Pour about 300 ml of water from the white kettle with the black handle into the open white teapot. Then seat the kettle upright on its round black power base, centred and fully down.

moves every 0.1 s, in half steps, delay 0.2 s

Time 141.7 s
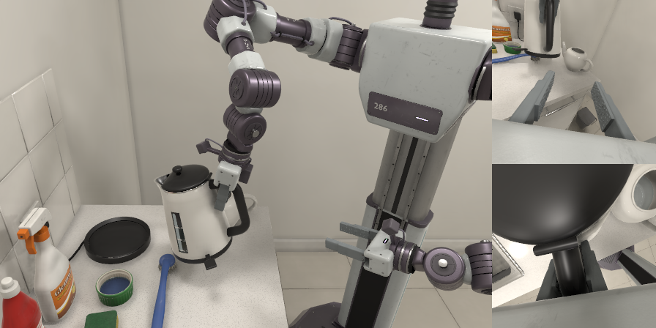C530 R489631432480598505521499598024e493529477 L556634415423515561562498578063e660583359

R433496523501488514500e484518529
R435496527503488513500e486514530
R434498531503488513500e486518530
R435496532501488514500e484520539
R438498535500488513500e484520541
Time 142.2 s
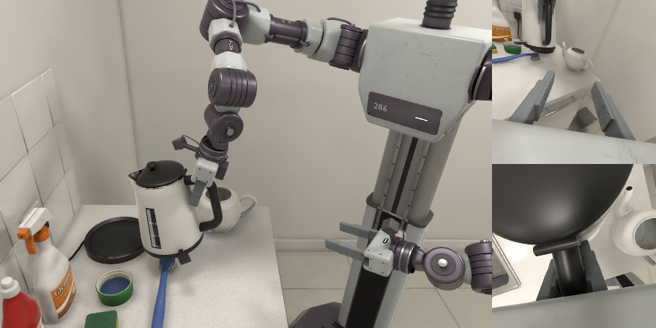C530 R473631436471596504509499600024e490532484 L556634415423516561562498579063e660583359

R441502537500490513500
R440504539501490511500e486528545
R442504540500490513500e487528544
R444502540501490511500e489530548
R448502538500492510500
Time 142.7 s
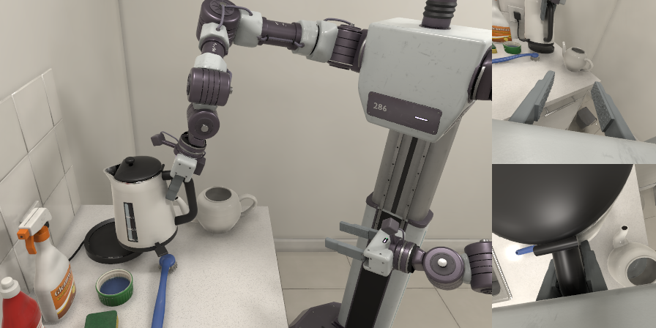C530 R457634444464593501499499600024e486537495 L556634415423516561562498578063e660583359

R454502537500492510500
R458502533500494510500
R463500527499496507500
R468502523501496506500
R472506519
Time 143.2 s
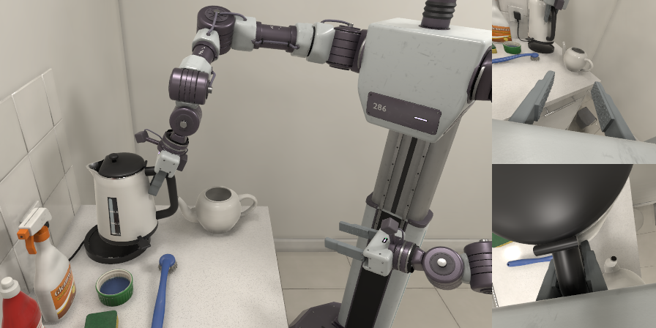C530 R445636453460591497491499600024e483542507 L556634415423516561562498579063e660583359

R479512516499498507500
R483514512
R486514511499498504500
R490512510
R494508508
